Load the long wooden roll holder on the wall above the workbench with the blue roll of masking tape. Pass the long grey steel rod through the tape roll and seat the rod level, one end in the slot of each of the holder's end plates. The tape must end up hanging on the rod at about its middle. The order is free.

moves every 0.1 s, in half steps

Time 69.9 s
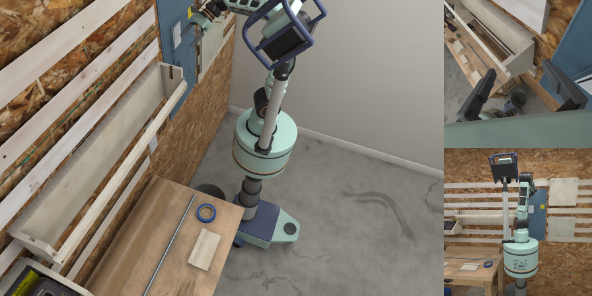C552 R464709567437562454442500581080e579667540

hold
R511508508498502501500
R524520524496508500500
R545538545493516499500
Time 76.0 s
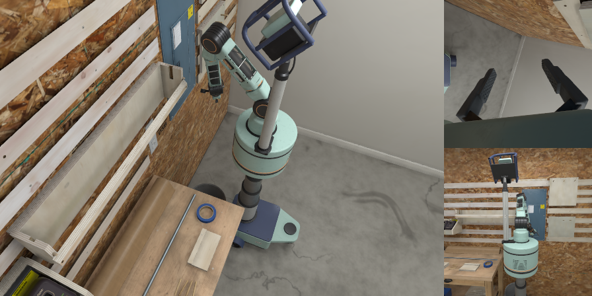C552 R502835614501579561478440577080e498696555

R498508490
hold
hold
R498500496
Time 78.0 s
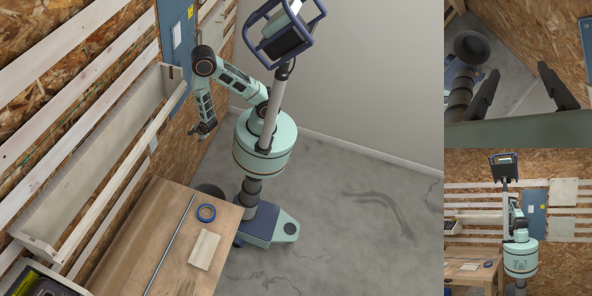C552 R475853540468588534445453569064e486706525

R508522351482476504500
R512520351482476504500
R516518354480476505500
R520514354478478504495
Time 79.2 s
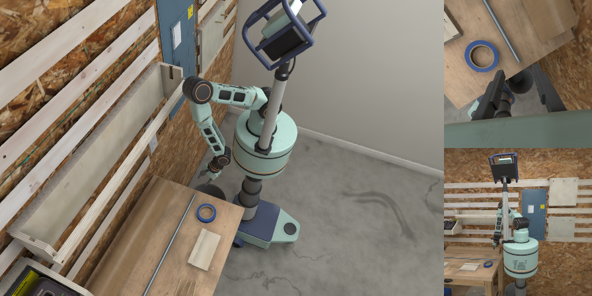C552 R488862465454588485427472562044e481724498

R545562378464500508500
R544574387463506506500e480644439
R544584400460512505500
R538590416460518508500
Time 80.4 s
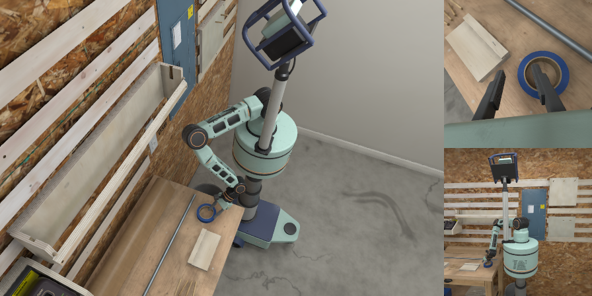C552 R501891435440568458443501582043e479780482

hold
R500500500500500500505
hold
hold
R499516498
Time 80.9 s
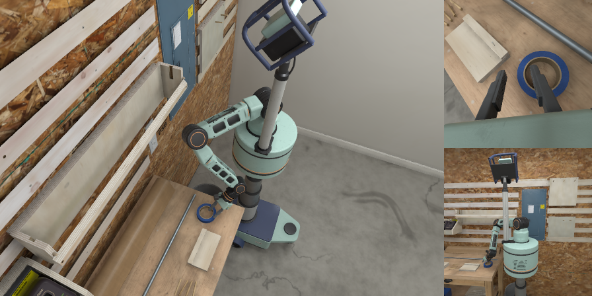C552 R501891435440568458443501582038e479780482

R496534497
R493556494
R490566493
R490566493
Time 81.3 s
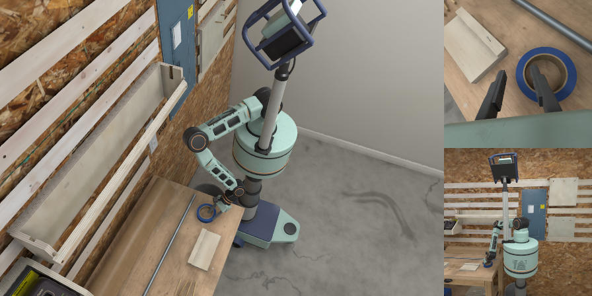C552 R500899434440568458444501583038e480786482

R490560493e515542493
R492548493
R492536493
R496522495
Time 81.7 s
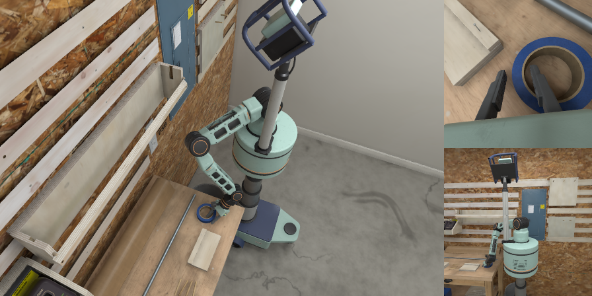C552 R499908433440568458443501582038e482792481

hold
R500502500
R500500500500500500462
hold
hold
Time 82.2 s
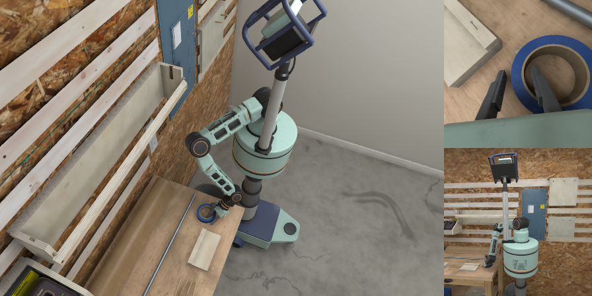C552 R498910432440568458443501582038e482793481

hold
hold
hold
hold
hold
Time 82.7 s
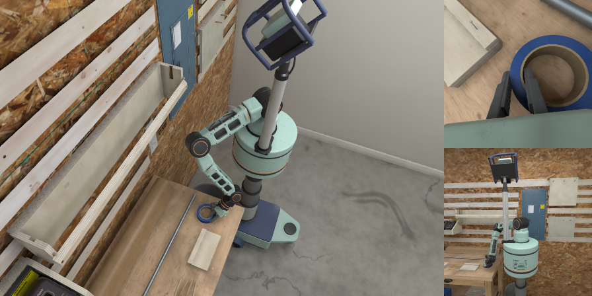C552 R498910432440568458443501582019e482793481

R502476504502498499500
R503454505507498497500
R504448514516494488500
R508460523528492480500
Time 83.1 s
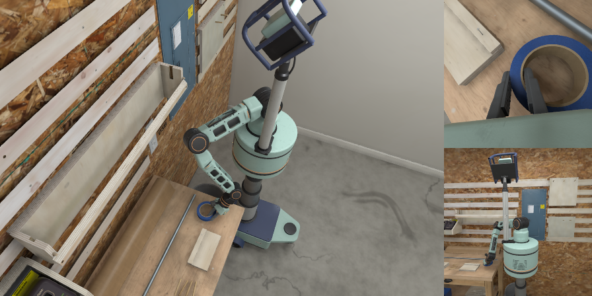C552 R498903434443573461442498581019e480787482

R510474531536490477500e485410500
R511480533538488473500e493410494
R512484534540488472500
R512484536542488472500
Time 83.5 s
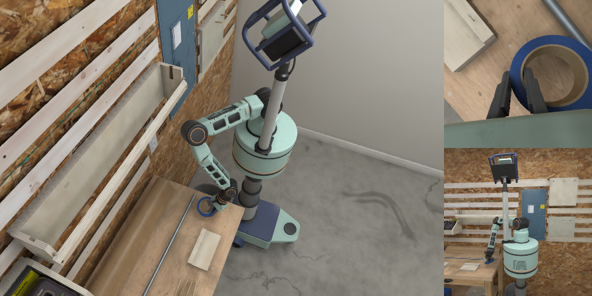C552 R500900439458587475435490576019e478773482

R513484538542488472500
R512482536540488472500
R512484536540488472500
R512484536540488472500
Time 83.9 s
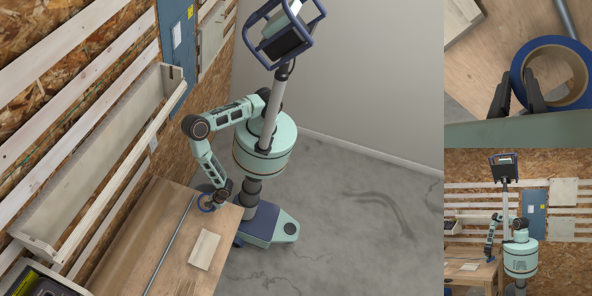C552 R502898446473596495428484568019e480759479

R512488536542488472500
R513490532540490472500
R513496532540490472500
R513502532540488472500
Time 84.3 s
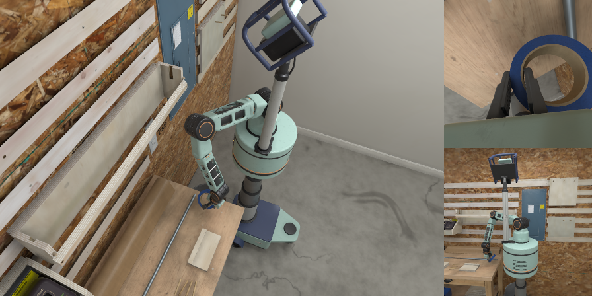C552 R504897451488598517421481559019e485752473

R513506532540488472500
R513508532539488471500
R513506533539488471500
R513504532539488471500
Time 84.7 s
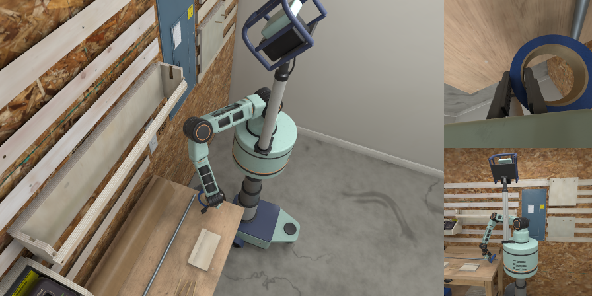C552 R506898457502592538414482548019e483759474

R513504532540488472500
R512504530540488472500
R512504530538488473500
R508504527535490475500
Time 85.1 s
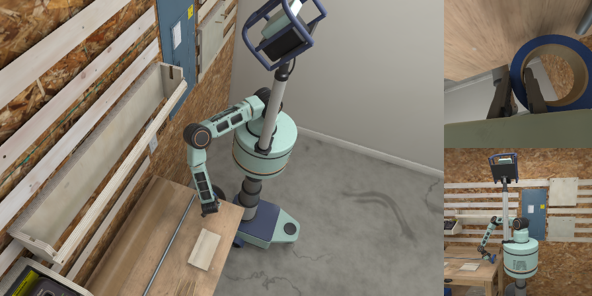C552 R508899462513580559409486538019e482770475

R506514522526492484500
R503522512515496491500
R503520505507498497500
hold
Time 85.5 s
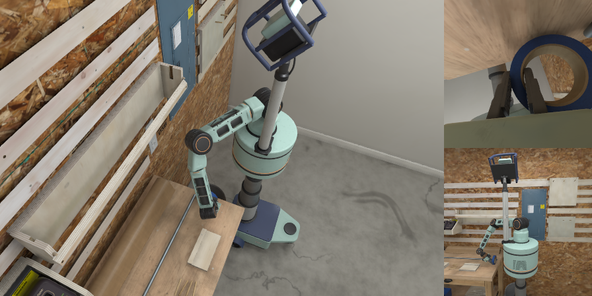C552 R508902464516573566407489535019e484778473

hold
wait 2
R500502500
R500504500500500500529
hold
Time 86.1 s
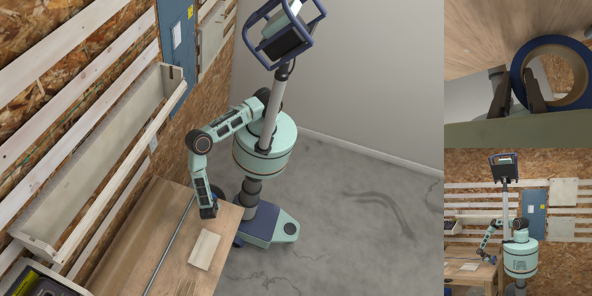C552 R508902464516573566407489535019e484779473

hold
hold
hold
hold
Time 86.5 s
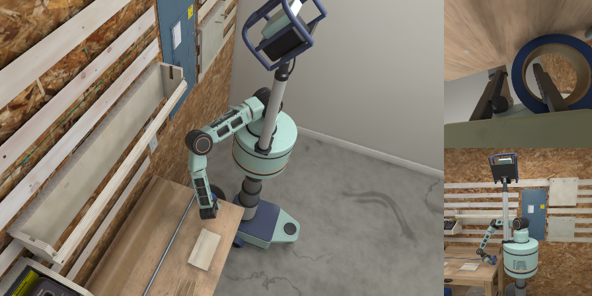C552 R508903464516573566407489535048e484779473

R499496498
R497482484
R491462467
R485442445
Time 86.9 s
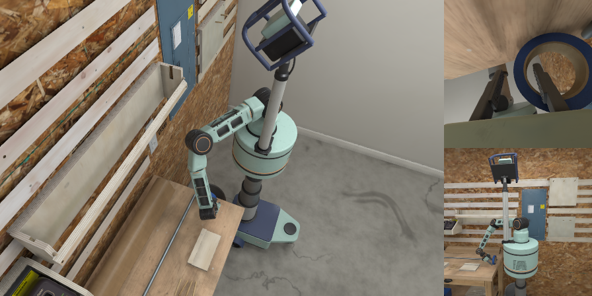C552 R508900462516573566407488535048e484778473

R480428430498500501497
R466426417491498504507
R451430408481498507490
R431440400470496512494
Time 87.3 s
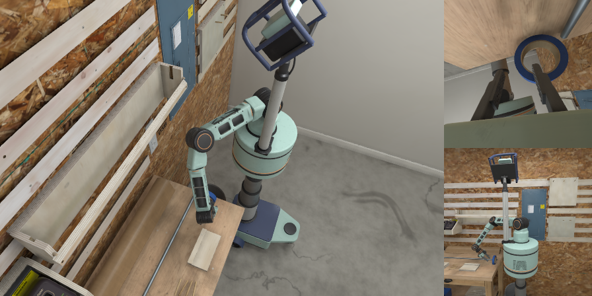C552 R502888449514576563407488535045e486770470

R420446394462496513490
R412450391457496518500
R411450389455496517486
R411450389455496517500
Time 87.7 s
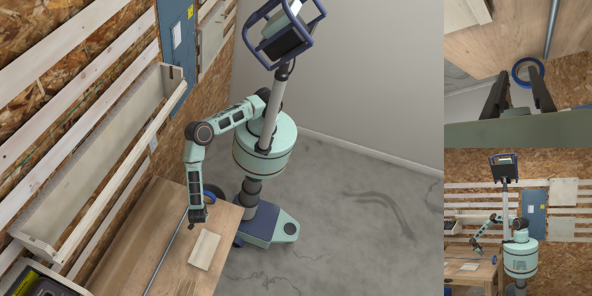C552 R488880430506590544407489535031e485760472

R408450388455496517497
R407450386454496515500
R409452386454496515500
R408452384453496513500
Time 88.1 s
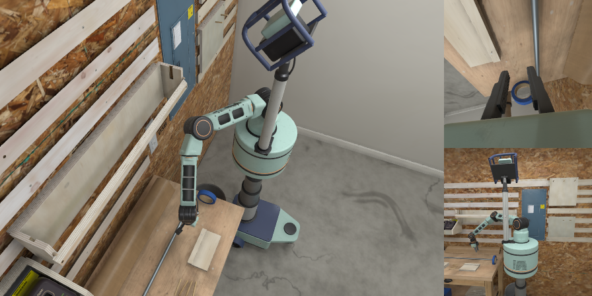C552 R473871411497598519407490536028e484755475

R408454384453498513497
R408456382451498514500
R408456384450496512500
R410456383450496512500
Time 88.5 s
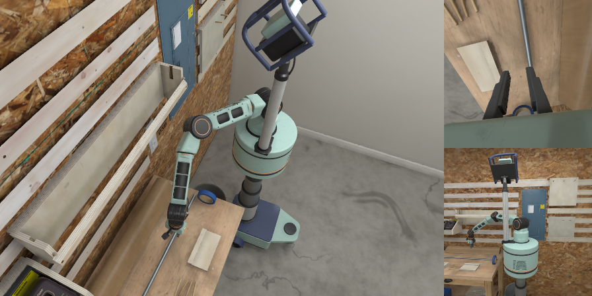C552 R460865393490599495407493537025e483757476

R408456384452496511500
R412458387452496511500
R418460390454496510500
R433468412462496509500
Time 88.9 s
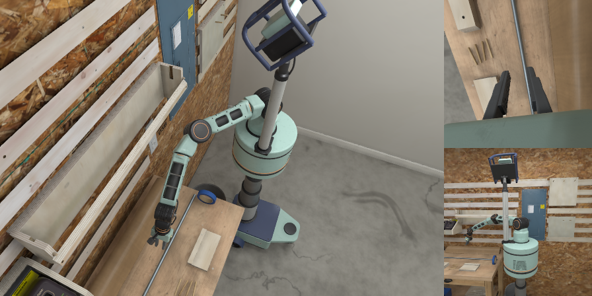C552 R443856371485592465407498536025e483765475

R450476435470498507500
R472486463
R487494482
hold
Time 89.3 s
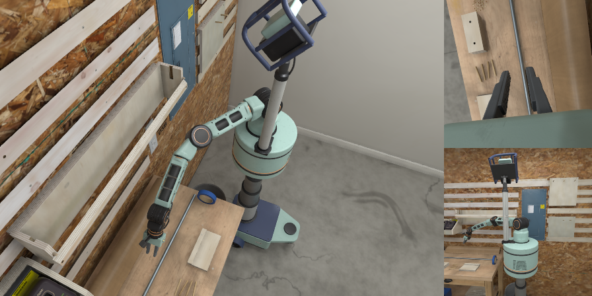C552 R436853363483587454406500535025e484770472

hold
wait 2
R501502502
R501510502e500508500
R501522502e499522503
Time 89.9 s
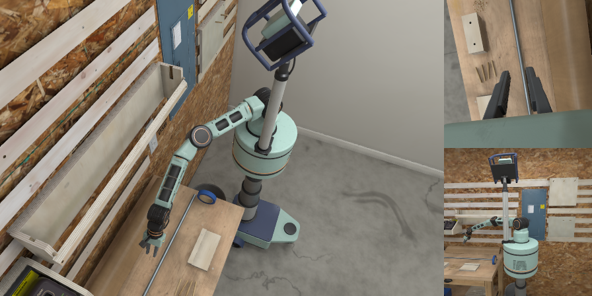C552 R436853363482587453406500535025e484771472

R502538499e500538500
R502550499e500552500
R502562499e502560499
R500566500e502564499
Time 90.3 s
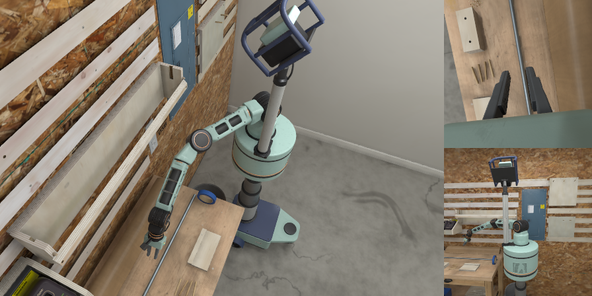C552 R436861363482587453406500535025e484779472

R500566500e502564499
R500562500e500560500
R500560500e500560500
R500558500e500558500
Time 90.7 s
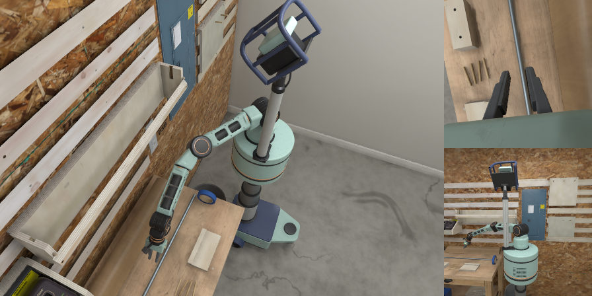C552 R436873363482587453406500535025e484789472

R500556500e500558500
R502556499e500558500
R502558499e498558501
R501556502e499556503
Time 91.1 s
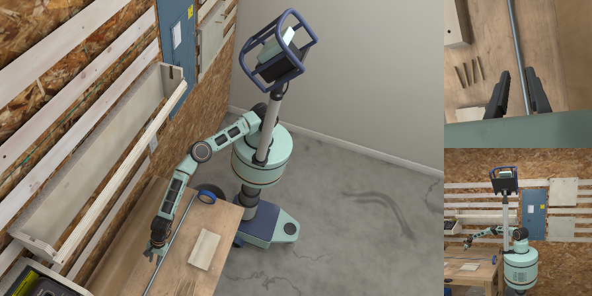C552 R436883363482587453406500535025e484799472

R501558502e498558501
R500556500e498556501
R500556500e500558500
R500552500e498554501
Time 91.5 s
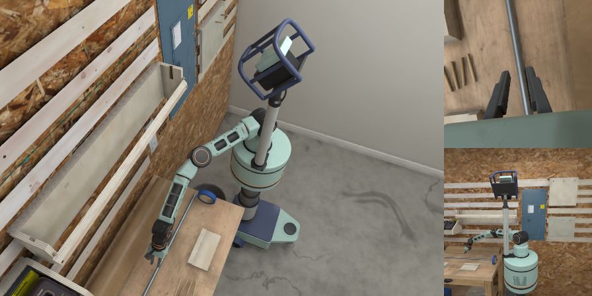C552 R436892363482587453406500535025e484809472

R500544500e497550504
R500532500e499538503
R500520500
hold
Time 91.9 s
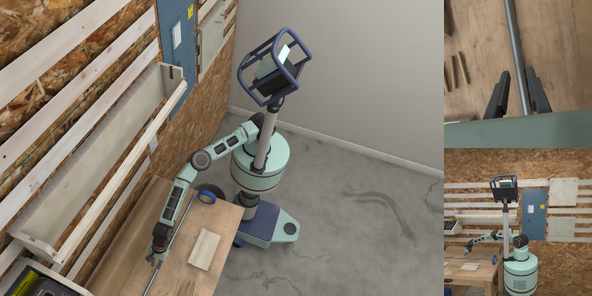C552 R436899363482587453406500535025e484816472

Re501504502
hold
hold
hold
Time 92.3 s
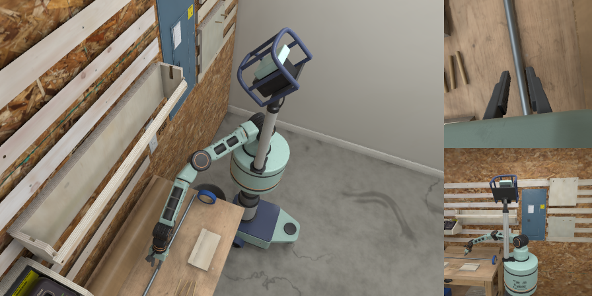C552 R436899363482587453406500535025e484817472

R501518497
R499538494
R500554491
R500556491
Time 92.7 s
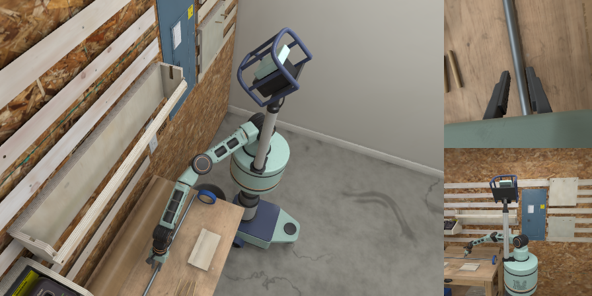C552 R436906362483587453406500535025e486821470

R500548496
R499538498
R500524500
hold
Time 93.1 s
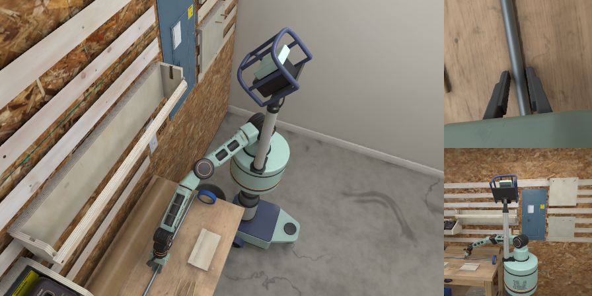C552 R436912361483587453406500535025e489828468

hold
R500500500500500500475
hold
hold
hold
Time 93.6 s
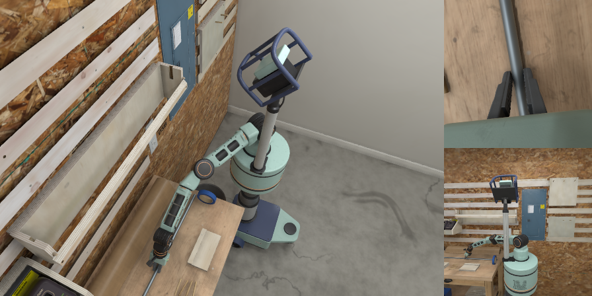C552 R436912361483587453406500535017e489828468

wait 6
R502496499
hold
hold
R500496500
hold
hold
hold
R501492502
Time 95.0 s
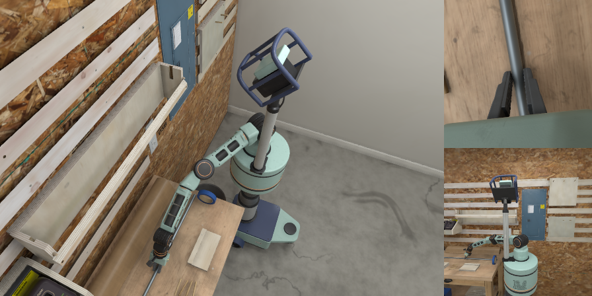C552 R436912361483587453406500535017e489828468

R501484502e496484502
R500472500e497472504
R500458500e497462504
R503444501e494448505
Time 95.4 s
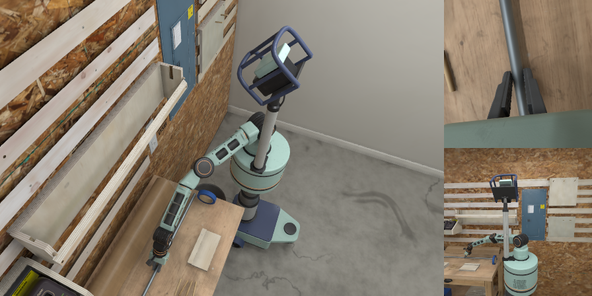C552 R436908361483587453406500535017e489825468

R501440502e496442506
R501438502e497440504
R501444502e499446503
R500446500e501446502
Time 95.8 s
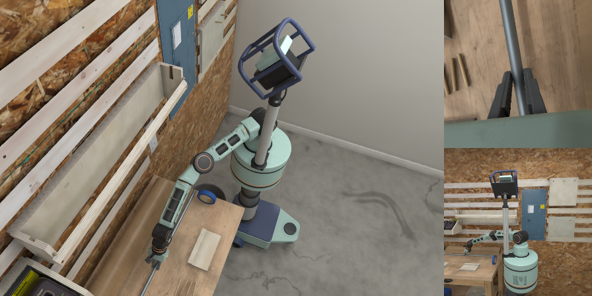C552 R436898361483587453406500535017e488815468

R501448502e498448501
R501452502e498454501
R501454502e498454501
R500456500e501458502
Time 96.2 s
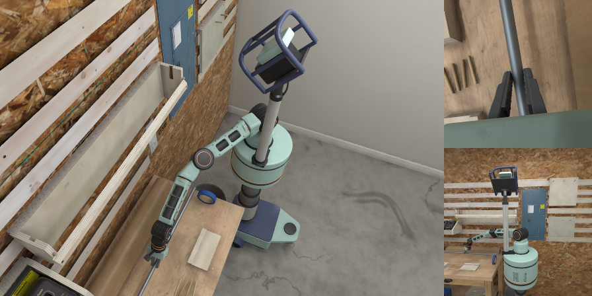C552 R436890361483587453406500535017e488807468

R500456500e501460502
R502456499e501458502
R501456502e499458503
R501452502e500452500
